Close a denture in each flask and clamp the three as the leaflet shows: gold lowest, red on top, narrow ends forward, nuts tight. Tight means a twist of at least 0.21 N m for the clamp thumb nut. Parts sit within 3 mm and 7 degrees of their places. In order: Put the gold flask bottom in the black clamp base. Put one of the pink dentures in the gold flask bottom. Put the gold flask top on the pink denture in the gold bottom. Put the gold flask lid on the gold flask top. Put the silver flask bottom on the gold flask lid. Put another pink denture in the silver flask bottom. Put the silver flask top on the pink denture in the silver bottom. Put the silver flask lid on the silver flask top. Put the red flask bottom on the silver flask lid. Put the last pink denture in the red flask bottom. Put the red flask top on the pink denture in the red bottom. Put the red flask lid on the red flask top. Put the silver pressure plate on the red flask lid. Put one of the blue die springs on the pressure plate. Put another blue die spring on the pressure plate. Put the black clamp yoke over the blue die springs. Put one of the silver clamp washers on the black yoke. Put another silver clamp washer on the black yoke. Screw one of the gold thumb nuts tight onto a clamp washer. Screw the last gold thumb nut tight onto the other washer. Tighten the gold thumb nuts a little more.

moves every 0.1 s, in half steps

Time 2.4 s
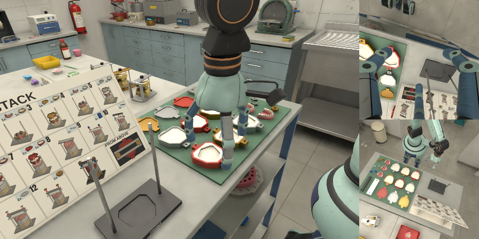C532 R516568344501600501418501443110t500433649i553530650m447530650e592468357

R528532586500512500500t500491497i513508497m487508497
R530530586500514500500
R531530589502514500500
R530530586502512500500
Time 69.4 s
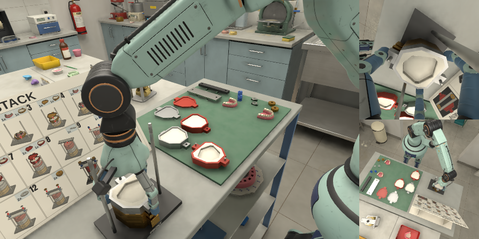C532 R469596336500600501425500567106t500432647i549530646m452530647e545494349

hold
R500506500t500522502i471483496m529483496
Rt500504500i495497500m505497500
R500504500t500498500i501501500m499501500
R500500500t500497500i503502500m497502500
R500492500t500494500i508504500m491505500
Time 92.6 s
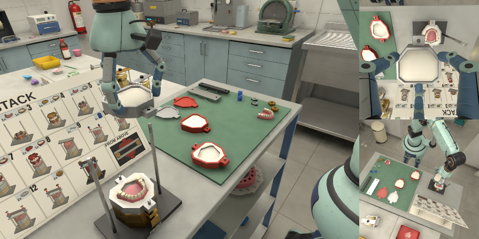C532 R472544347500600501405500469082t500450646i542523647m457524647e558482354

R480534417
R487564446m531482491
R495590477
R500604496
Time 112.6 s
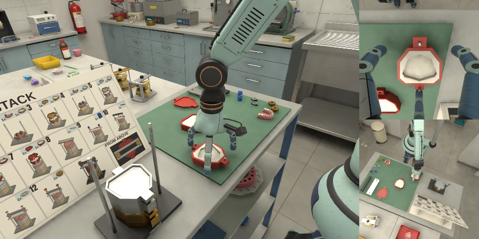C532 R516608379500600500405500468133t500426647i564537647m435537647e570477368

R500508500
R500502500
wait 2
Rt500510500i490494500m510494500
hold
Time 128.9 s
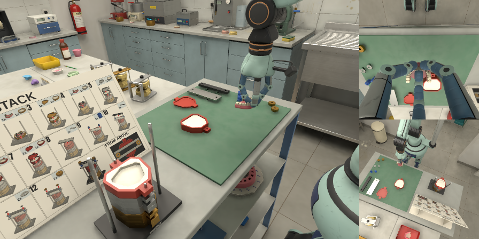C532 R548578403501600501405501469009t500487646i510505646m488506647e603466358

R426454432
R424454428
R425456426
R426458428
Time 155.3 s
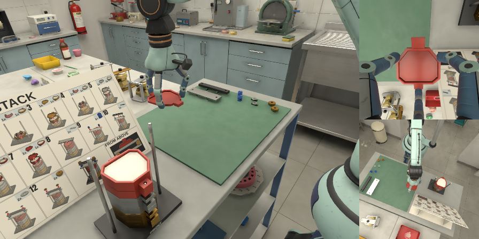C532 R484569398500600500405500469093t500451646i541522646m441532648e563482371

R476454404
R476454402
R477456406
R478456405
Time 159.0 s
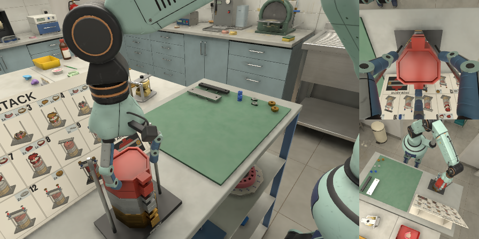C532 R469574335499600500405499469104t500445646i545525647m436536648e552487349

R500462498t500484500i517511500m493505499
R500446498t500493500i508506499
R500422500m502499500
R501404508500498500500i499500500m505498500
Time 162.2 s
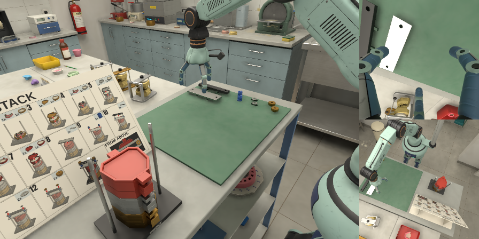C532 R512590468500600499430499428125t500430647i561535647m439535647e564501407

R520546563502494500500
R513550540502496500500
R505542521
R501528508
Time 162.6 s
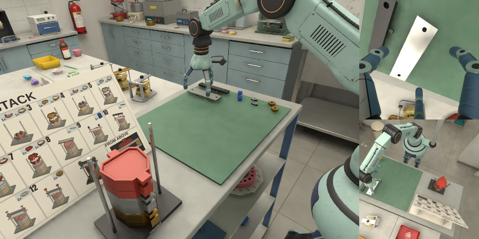C532 R516601481500600499434500425125t500430647i561535647m439535647e563510414

R500514500
R500504498
hold
hold
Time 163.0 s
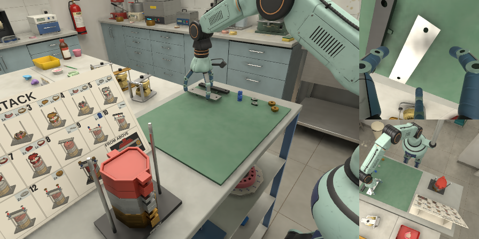C532 R516603481500600500433500425125t500430647i561535647m439535647e563510414

R498512502t500510500i496497500m508495500
R496524503500498500500
R496528503i496497500m503498500
R498526502t500499500i495497500m503499500
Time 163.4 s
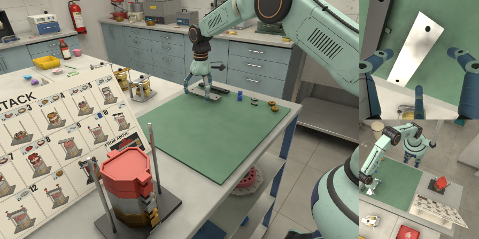C532 R515607482500600500434500425110t500439647i557533646m446531647e562513416

R500522500t500498500i495497500m502499500
R500516500t500499500i496498500
Ri499500500m499500500
R500502500t500505500i492496500m507496500
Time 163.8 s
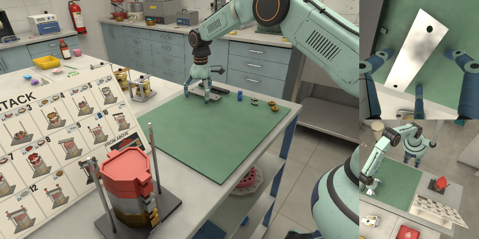C532 R515610482500600500434500425107t500437647i553530646m447530647e562514416

Rt500502500i499500500m501500500
Rt500506500i492496500m508496500
Ri495497500m504498500
Rt500510500i490494500m510494500
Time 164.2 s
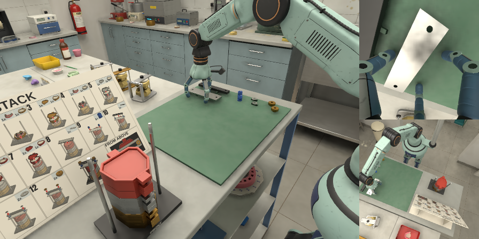C532 R515610482500600500434500425097t500442647i548528646m452528647e562514416

Rt500509500i490494500m510494500
Rt500509500i490494500m510494500
R500500500t500495500i490494500m510494500
Ri490494500m511494500
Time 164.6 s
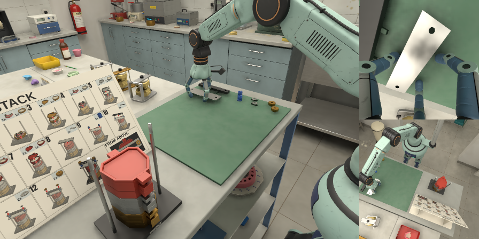C532 R515610482500600500434500425075t500450647i537521647m462522647e562514416

Ri490494500m511494500
Ri490494500m511493500
Ri490494500m511493500
Ri490494500m511493500
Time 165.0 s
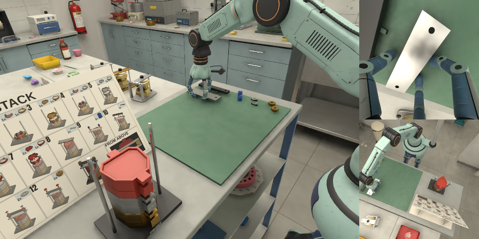C532 R515610482500600500434500425061t500443647i525515647m475515647e562514416

Rt500505500i498498499m504498498
Rt500514499i491495495m510495494
Rt500521498i484491491m517490490
Rt500523496i479488487m521487487
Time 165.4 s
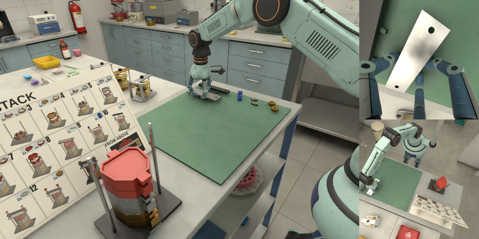C532 R515610482500600500434500425041t500451646i515510644m486510644e562514416

Ri485489491m515488491
Rt500524495i490487493m511487492
Rt500525495i494488496m507487495
Ri495487496m507486495
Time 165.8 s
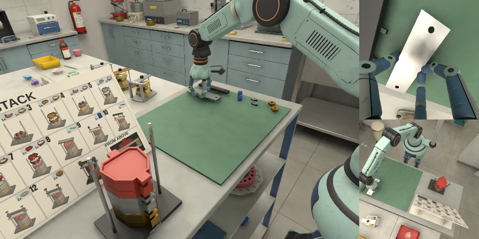C532 R515610482500600500434500425032t500451646i507509641m493509642e562514416

Rt500523496i495486495m507485494
hold
Rt500523495i495485494m506484492
hold
Ri496485494m505484493
hold
Ri497486495m504484494
hold
Ri498485495m503484494
R502498500
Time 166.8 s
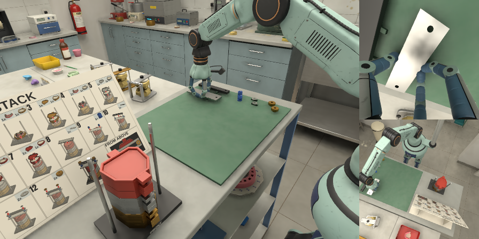C532 R515610482500600500434500425032t500450646i508508642m493508642e562514416

R502492500
R500482498i499485496m502484494
R497464494500498500500
R496450483500496500500i500485496m500484495
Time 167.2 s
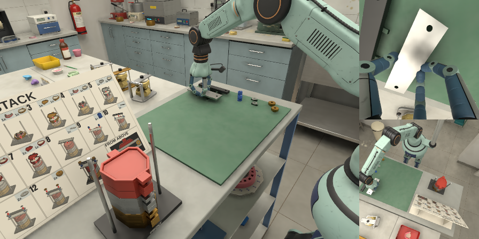C532 R515608481500600500434500425032t500449646i509507642m493507642e562512415

R491442461502488500500
R484444437502482500500
R476450420500476498500
R471456412498472498500
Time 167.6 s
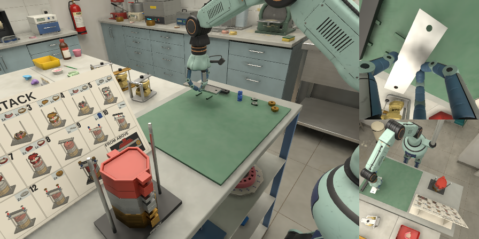C532 R512597471499600500442500418032t500449646i509507643m493507642e563501406

R469458406500470500500
R474458402500470500500
R474458398498472498500
R472458398498472498500
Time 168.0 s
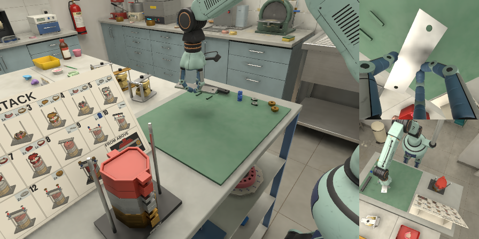C532 R505587447500600500464500407032t500449646i509507643m493507642e565490393

R474458402500470500500
R474456404500470500500
R474456402498472500500
R472458402498472500500
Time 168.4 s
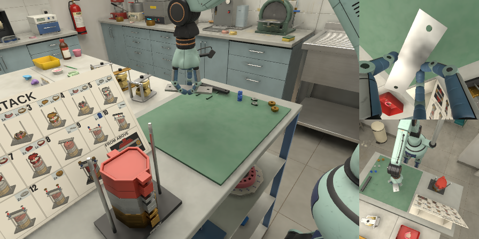C532 R500578426500600500486500401032t500449646i509507643m493507642e567483382

R472460400500470500500
R472460400500470500500
R472462400498472500500
R472462402498472500500
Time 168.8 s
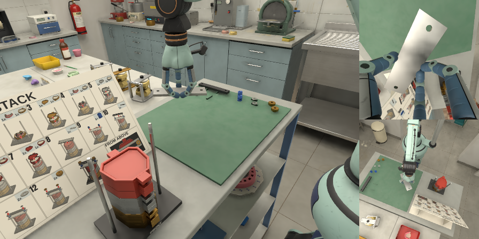C532 R493570403500600500508500400032t500449646i509507643m493507642e569479372

R472464402500470500500
R474464402500470500500m500485496
R474462402498472500500
R474460402498472500500
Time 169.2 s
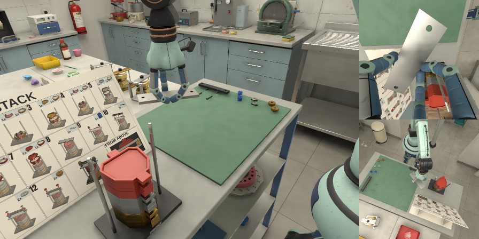C532 R487563382500600500530500405032t500449646i509507643m493507643e570477365

R472460404500472500500
R472458404500470500500
R470458400498470500500
R472462402498472500500
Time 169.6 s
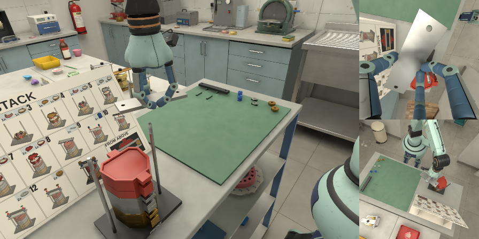C532 R481554360501600500551500414032t500449646i509507643m493507643e567478359

R472470400500470500500
R474478402500470500500
R477494412498474502500
R479510429498480502500
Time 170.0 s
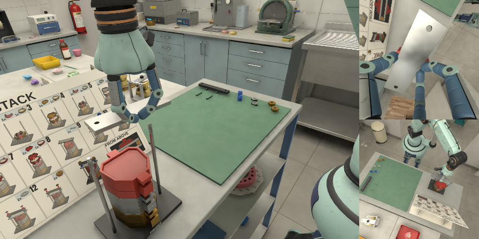C532 R475550339501600500568500427032t500449646i509507643m492507643e561481352

R484520452500486500500
R492524471500492500500
R496518487500496502500
R498510498500498502500
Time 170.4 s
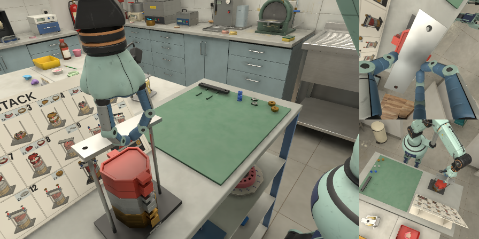C532 R473555331501600500573499432032t500449646i509507643m492507643e557483348

R500502500
hold
hold
hold
R502498502502500500500
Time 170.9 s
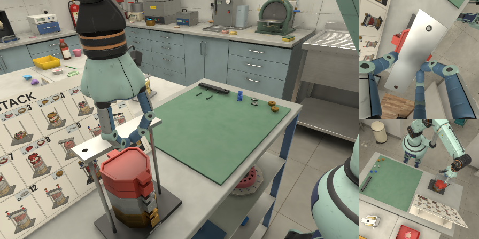C532 R473556331501600500574499432032t500449646i509507643m492507643e557483348

R502500500504500497500
R502504498506500497500
R500508498
R502508500
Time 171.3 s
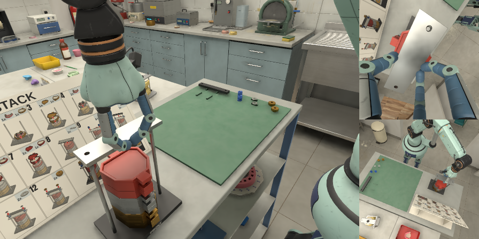C532 R473557331502600503574500432032t500449646i509507643m492507643e556484348

R502508500
R500508500
R500506500
hold
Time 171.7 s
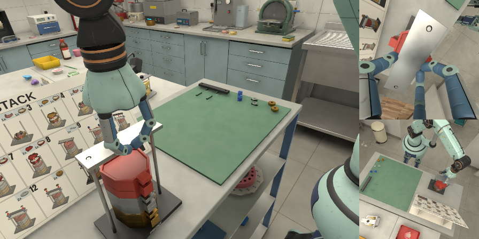C532 R473559331502600503574500432032t500449646i509507643m492507643e556484348

hold
R500510500
R500526500
R500536500
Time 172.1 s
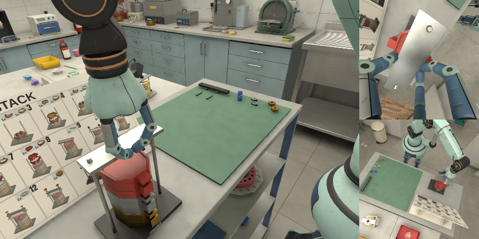C532 R473562331502600503574500432032t500449646i509507643m492507643e555484348

R500538500
R500536498
R502532498
R502522500
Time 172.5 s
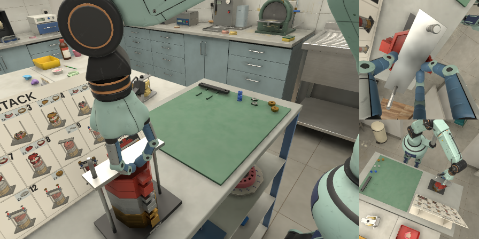C532 R473571331502600503574500432032t500449646i509507643m492507643e554486347

R502512502
hold
hold
Rt500498500i505503499m495502499
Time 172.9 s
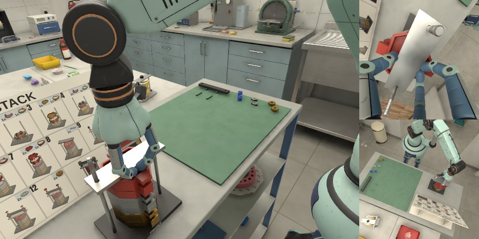C532 R473573331502600503574500432033t500449646i509507643m492507643e553486347

Rt500492500m495503499
Rt500489499i505503499
Rt500490499i505502499m495503499
R500504500t500498500i505503499m495503499
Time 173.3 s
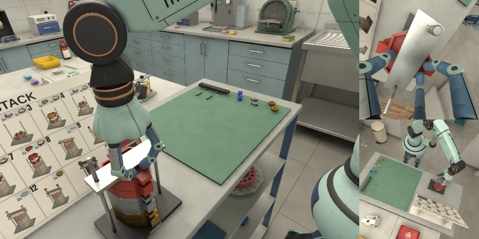C532 R473573331502600503574501432046t500442646i515510641m487510641e554486347

Rt500502501i506503500m494503500
Rt500505502i506504501m494504501
R498502500498500498500t500507501m494503501
Rm492505502
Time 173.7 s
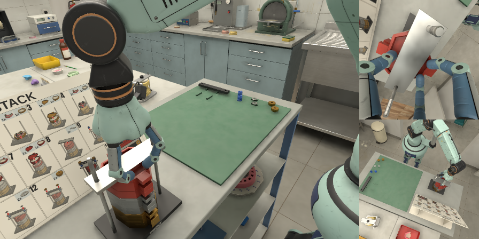C532 R473573331502600503574500432052t500446647i521514642m481513641e553486347

Rt500505499m491505502
Rt500503498m491506502
Rt500500498
R502502498t500497498m495505503
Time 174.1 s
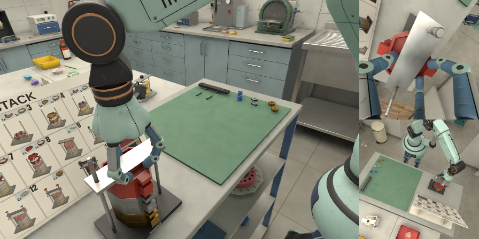C532 R473573331503600502574500432054t500448645i521514642m477515641e553486348

Rt500497499m498503502
R500496498t500500501m500501501
R500488498i501501500m500501500
R500474498t500499501i504502501m497502500
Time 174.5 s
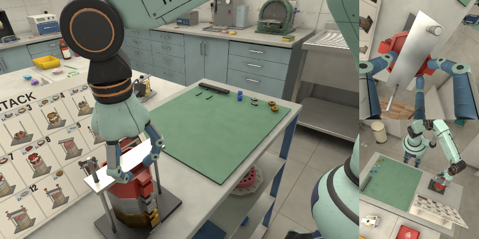C532 R473571331503600502574499432056t500447646i522514642m477516642e553486348

R500462500t500487501i524513504m478511503
R500444500t500489500i526513504m476512504
R502428502t500495500i522511503m479510503
R510420517502510500500t500505500i512506501m489505501
